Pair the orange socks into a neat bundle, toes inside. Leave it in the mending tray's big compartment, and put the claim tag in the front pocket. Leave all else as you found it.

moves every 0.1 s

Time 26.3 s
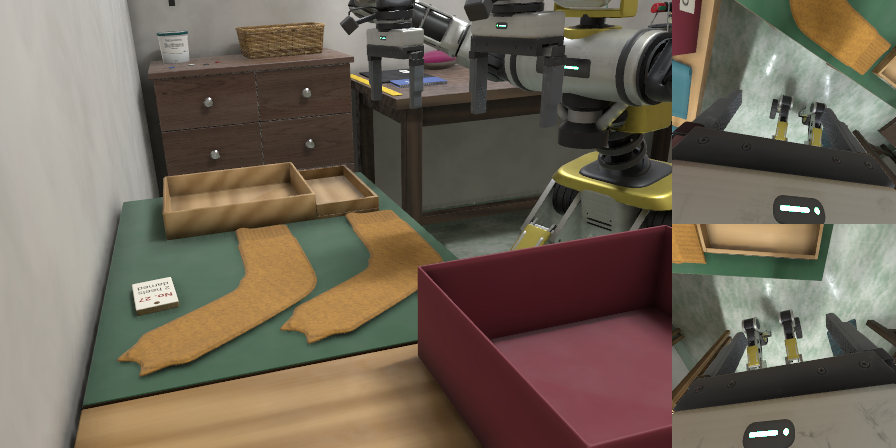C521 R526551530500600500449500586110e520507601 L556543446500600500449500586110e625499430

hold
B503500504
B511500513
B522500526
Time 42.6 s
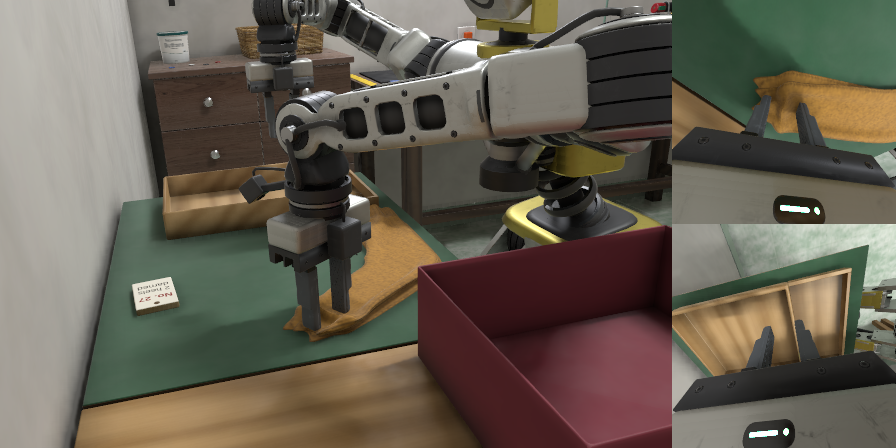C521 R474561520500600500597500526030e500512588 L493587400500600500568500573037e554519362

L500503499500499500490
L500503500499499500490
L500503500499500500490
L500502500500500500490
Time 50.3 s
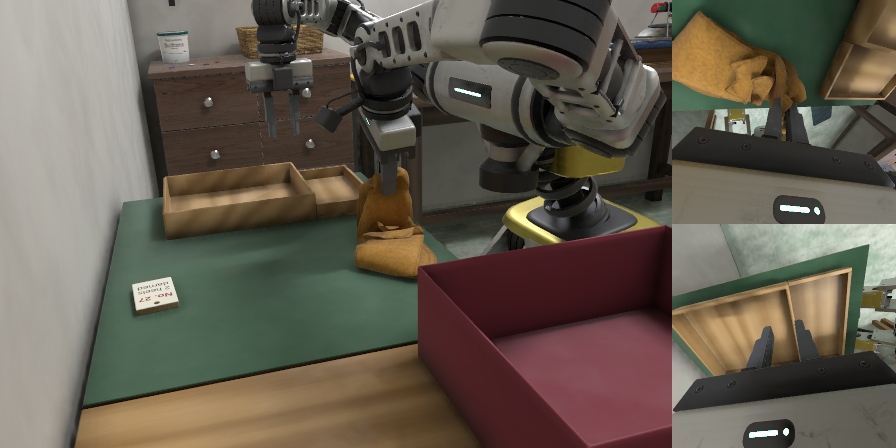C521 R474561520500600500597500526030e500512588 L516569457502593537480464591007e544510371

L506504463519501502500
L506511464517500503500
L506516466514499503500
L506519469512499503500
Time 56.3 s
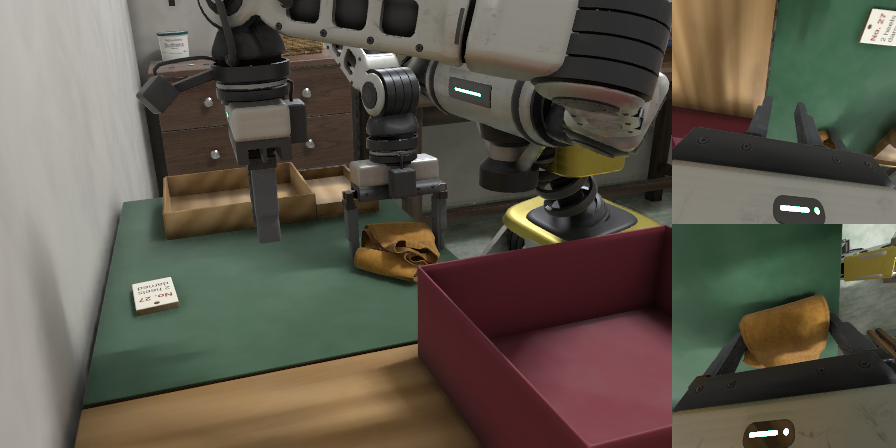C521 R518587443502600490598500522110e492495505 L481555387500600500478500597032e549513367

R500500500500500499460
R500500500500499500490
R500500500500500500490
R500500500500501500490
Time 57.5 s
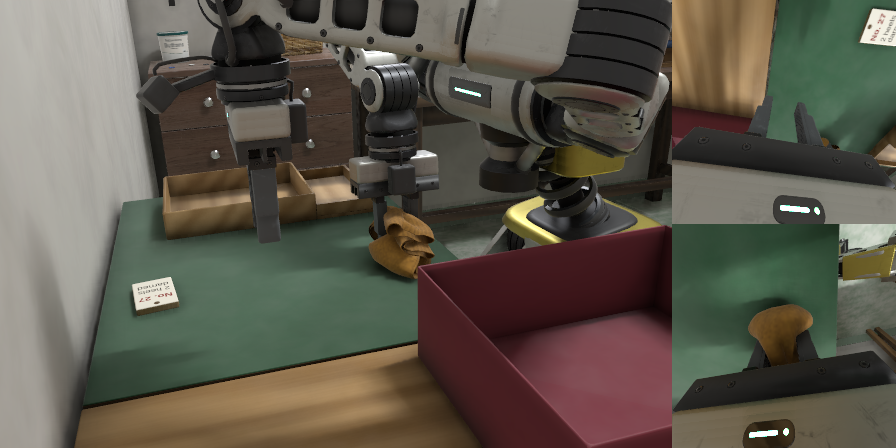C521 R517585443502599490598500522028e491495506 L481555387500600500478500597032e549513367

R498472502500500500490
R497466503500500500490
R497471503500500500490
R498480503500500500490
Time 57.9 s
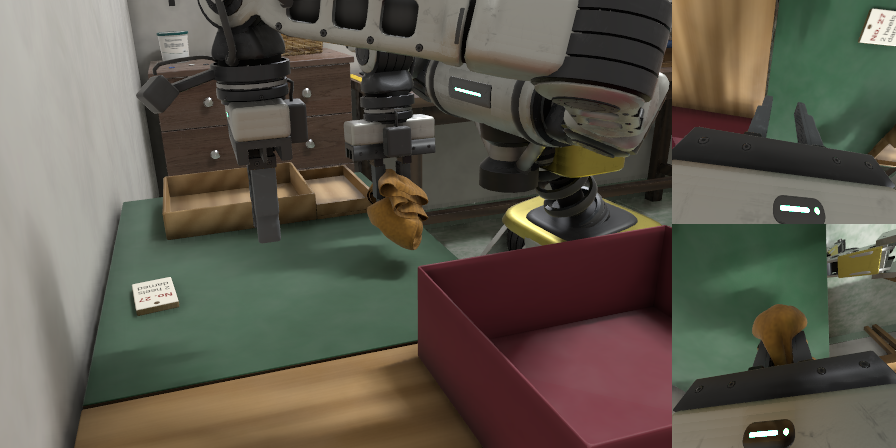C521 R516573444502599490598500522019e492491512 L481555387500600500478500597032e549513367

R499490501501500500491
R499496500500500500491
R500500500500500500491
hold
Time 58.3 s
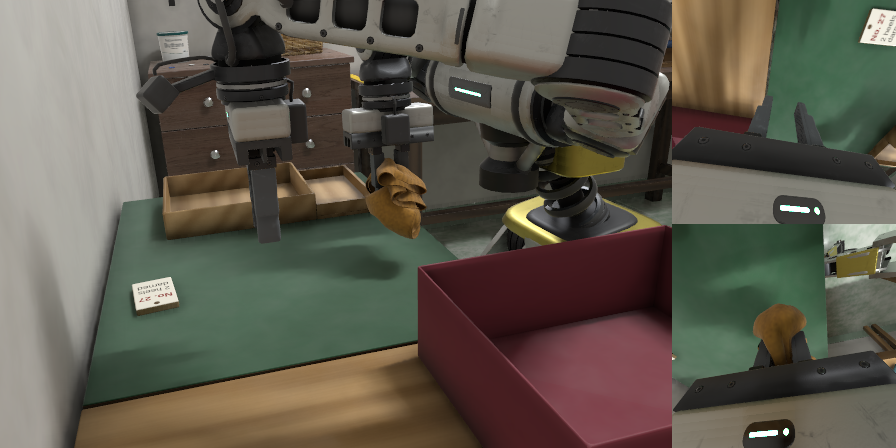C521 R516570444502599490598500522018e492490513 L481555387500600500478500597032e549513367

hold
R494497505500495500500
R487493511501489500500
R476488520501482501500
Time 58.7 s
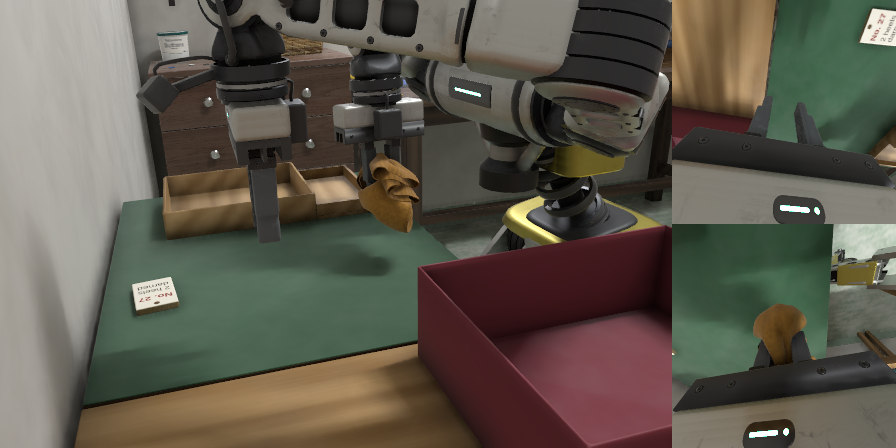C521 R513569446503600491596500529018e490491516 L481555387500600500478500597032e549513367

R467484527501476501500e486508536
R461484532501471501500
R458486535501469502500
R455492537502468502500
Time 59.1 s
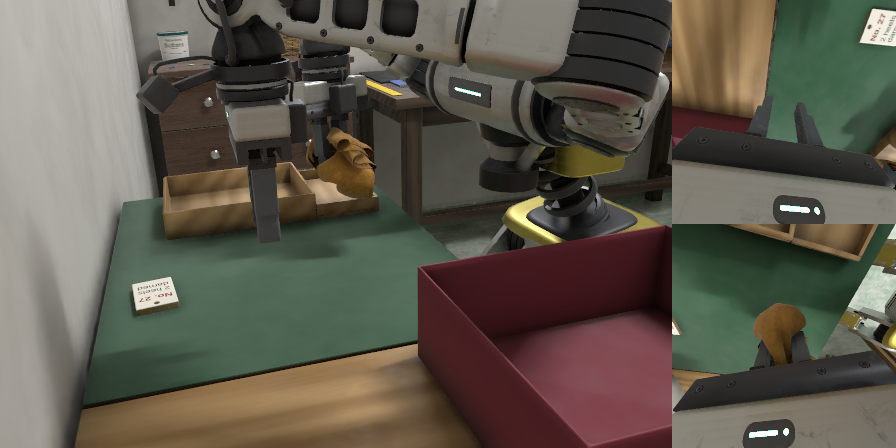C521 R497562459504600493577502564017e483496533 L481555387500600500478500597032e549513366

R454496539502468502500
R453498539502469502500e495518536
R453499539501469503500e499516533
R454502538502468503500e499517529
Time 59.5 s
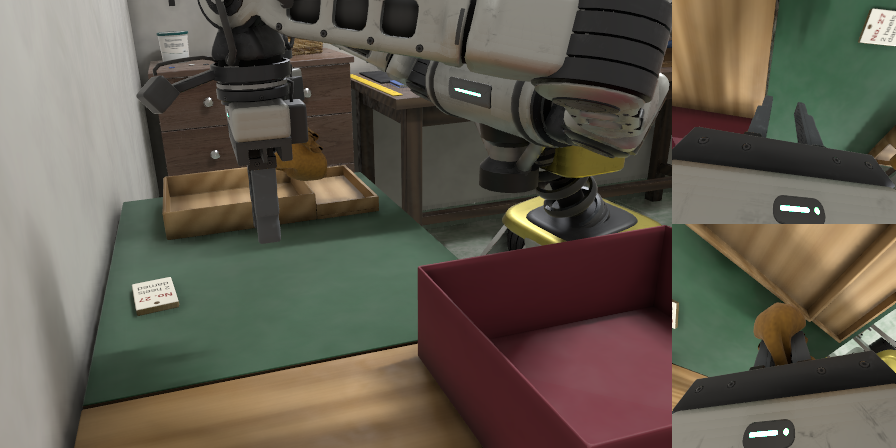C521 R474561477503600496536503593016e480505549 L481555387500600500478500597032e549513367

R455505537502468502500e499517524
R457508535502468502500
R460512533501469502500
R466518528501474502500
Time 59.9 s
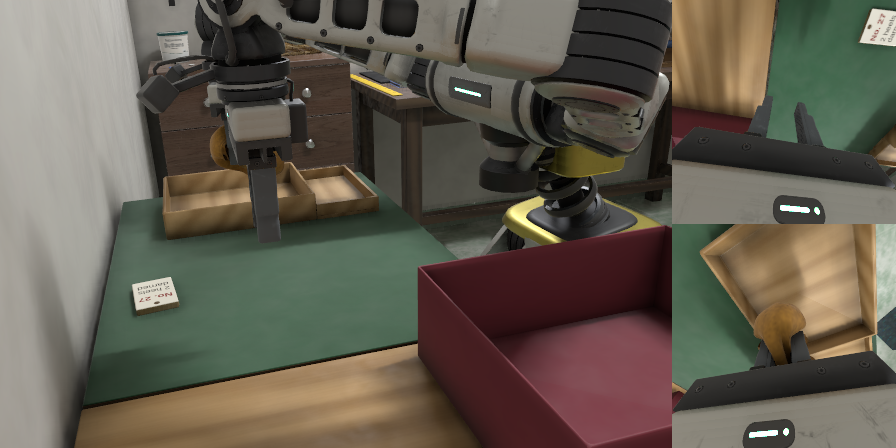C521 R455565491502600499492501600016e479513559 L481555387500600500478500597032e549513367

R472524523501480502500
R480529516501487502500
R487532510
R493531505500498500500
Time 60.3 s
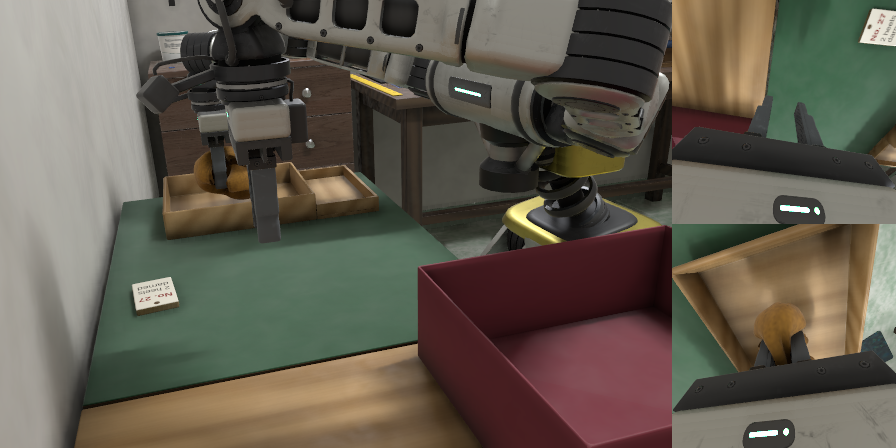C521 R448578498500600500477500597016e478520563 L481555387500600500478500597032e549513367

R497526502e498509501
R499518501e499504500
R500511500
R500506500
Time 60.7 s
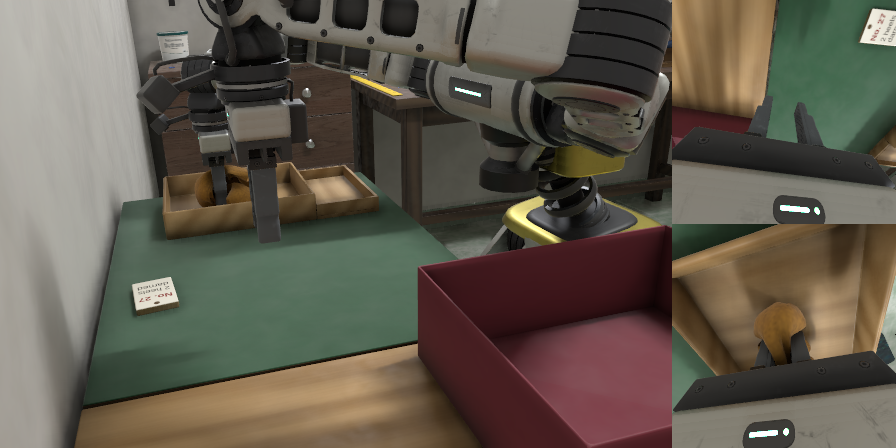C521 R447585498500600500477500597016e478523563 L481555387500600500478500597032e549513367

hold
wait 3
R500501500500500500540
R500501500500500500540
R500501500500500500540
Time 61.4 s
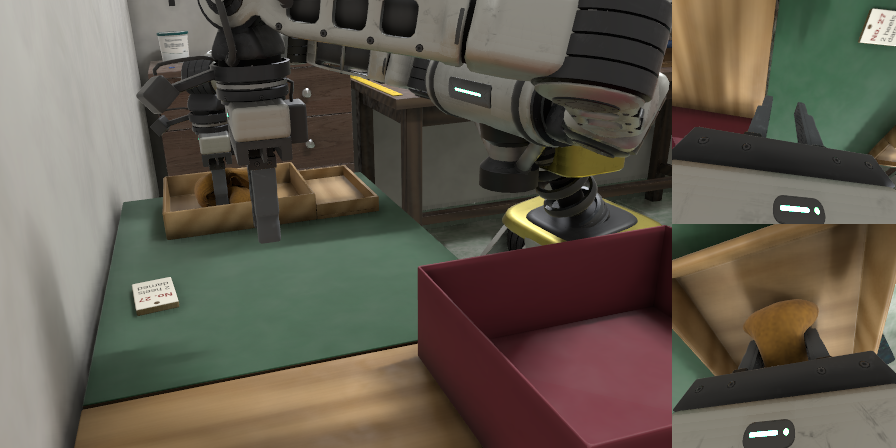C521 R447585498500600500477500597056e478523563 L481555387500600500478500597032e549513367

R500500500500499500540
R500499500
R500496499
R500488499
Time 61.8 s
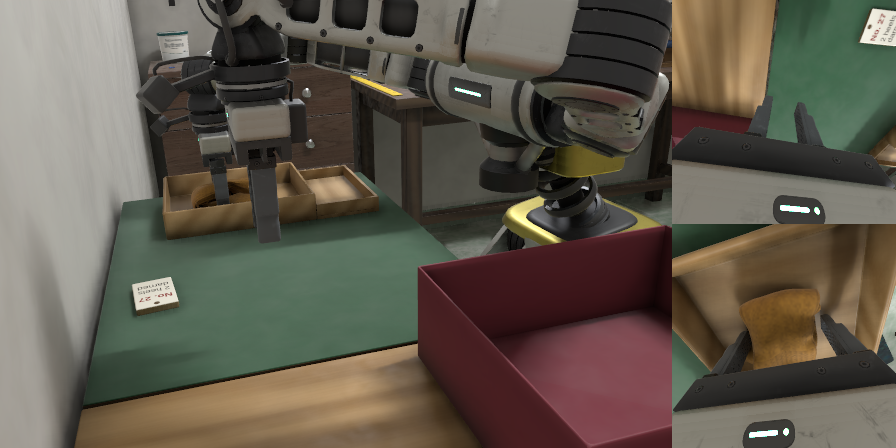C521 R447585498501600500476500597096e478523563 L481555387500600500478500597032e549513367

R500480499
R500473496500500501500
R499469490
R497471477499499503500
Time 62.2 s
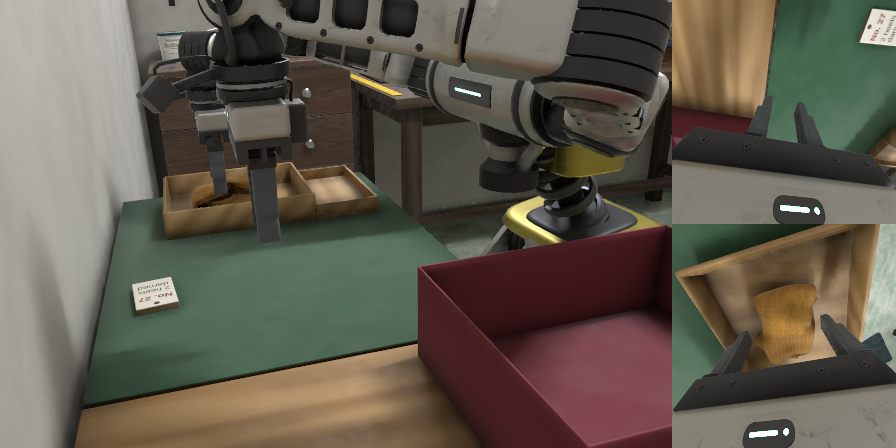C521 R447576497499600500476500597096e478519561 L481555387500600500478500597032e549513367

R495477464499498505500
R493482453499498506500e492486461
R493486446498497506500e493487455
R493492443498497507500
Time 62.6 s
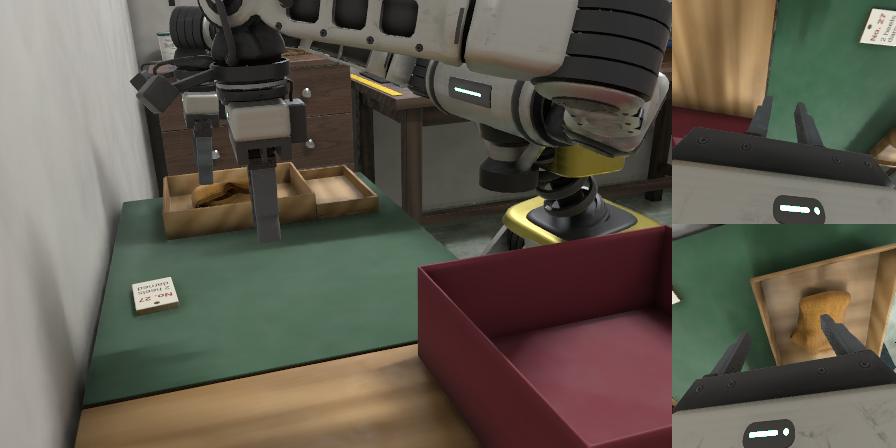C521 R445565477492600497473500596096e475513546 L481555387500600500478500597032e549513367

R492499443498497507500
R492504443497497508500
R492505442497497508500
R492506442497497508500
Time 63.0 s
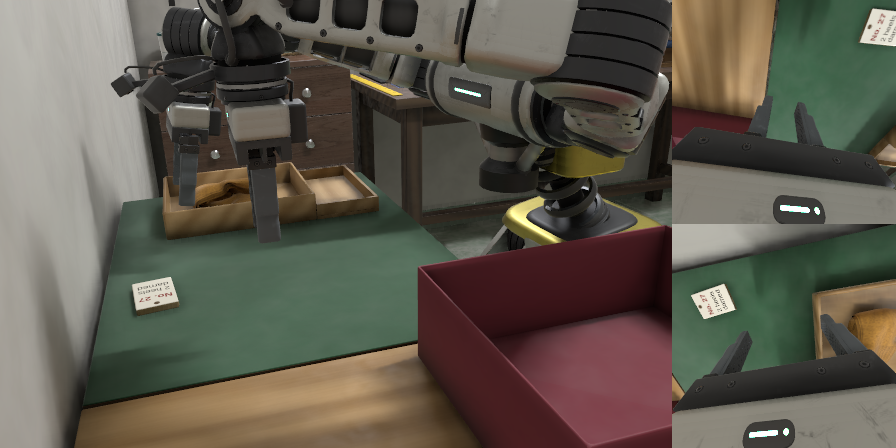C521 R442566452481598493469500595096e475514524 L481555387500600500478500597032e549513367

R492507443497497508500
R493511448498497507500
R493514454498498506500
R494518461498499505500
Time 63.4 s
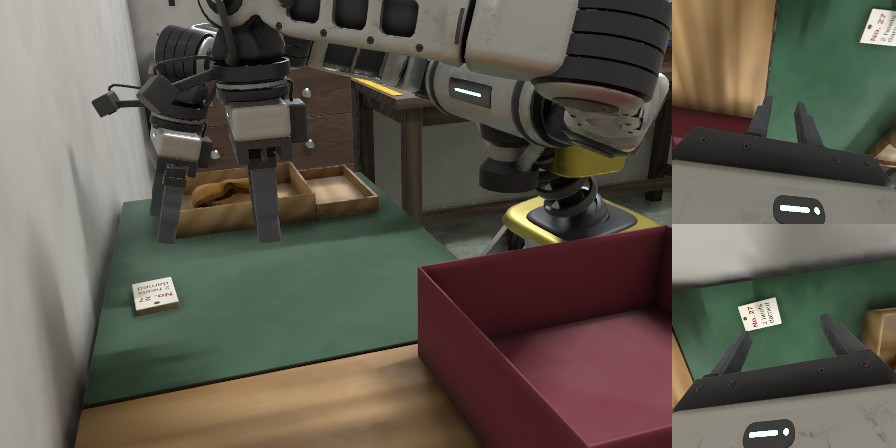C521 R440570429473596490465500594096e480519503 L481555387500600500478500597032e549513367

R495520468499499504500
R496517478
R497511487499499501500
R498505495
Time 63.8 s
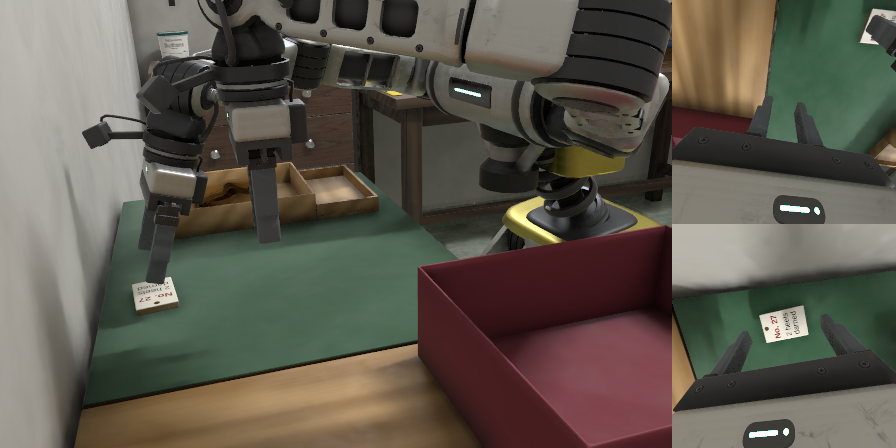C521 R439577419470595488464500593096e485525491 L481555387500600500478500597032e549513367

hold
R500500500500500501500
R500500500
hold
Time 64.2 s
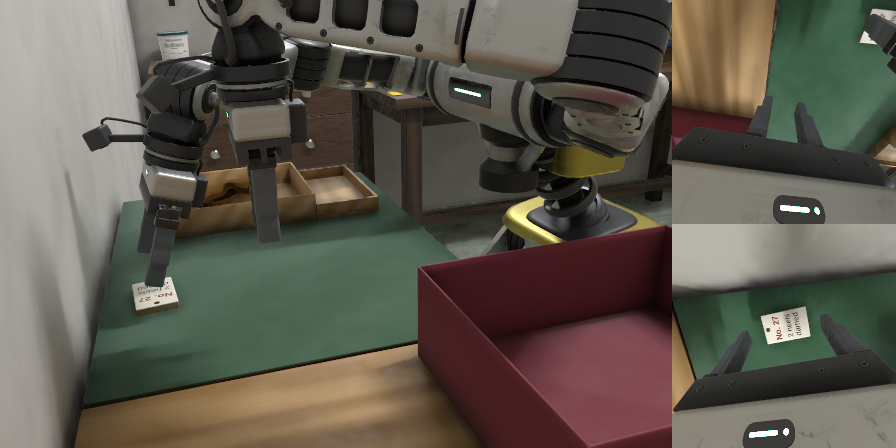C521 R439577419469594488464500593096e485525491 L481555387500600500478500597032e549513367

R500501500500500500511
R500504500
R500507500
R500512501
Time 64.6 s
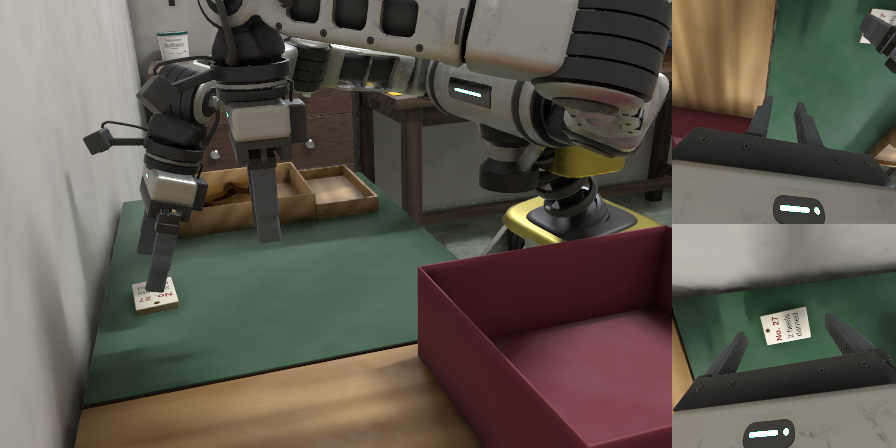C521 R439578419469594488464500593107e485526491 L481555387500600500478500597032e549513367

R501516501
R501516501
R501514500
R500510501
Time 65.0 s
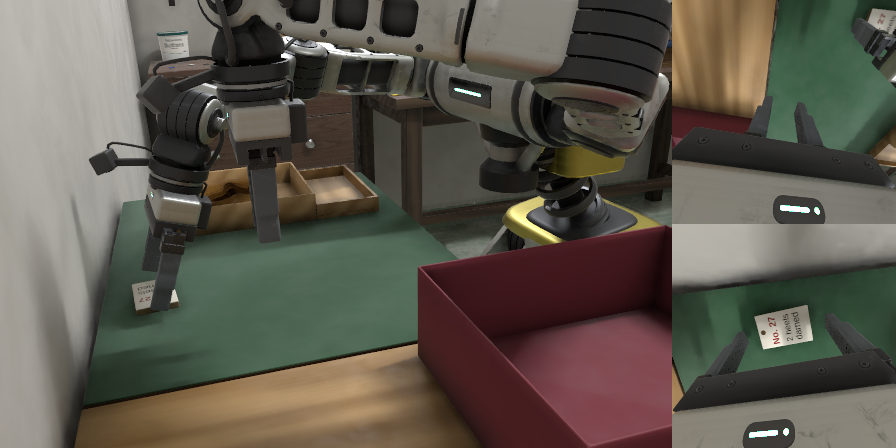C521 R439585419469594488464500593107e484529492 L481555387500600500478500597032e549513367

R500506500
hold
hold
hold
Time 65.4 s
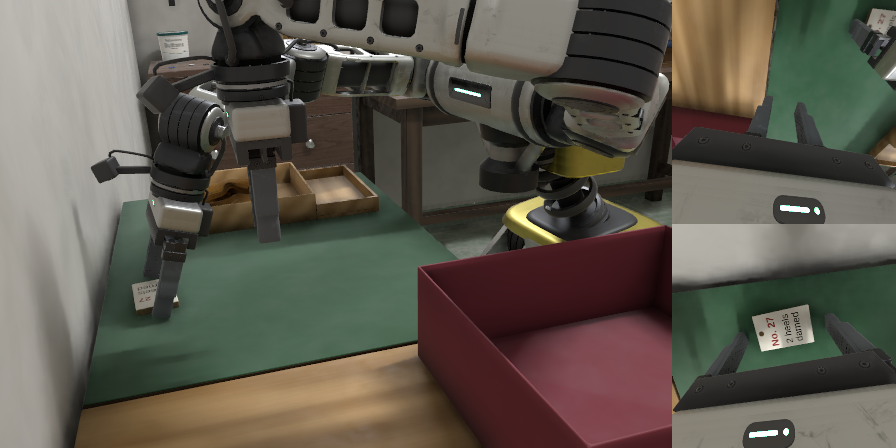C521 R439587419469594488464500593107e484529492 L481555387500600500478500597032e549513367

R500500500500500500460
R500500500500500500460
R500500500500500500468
hold
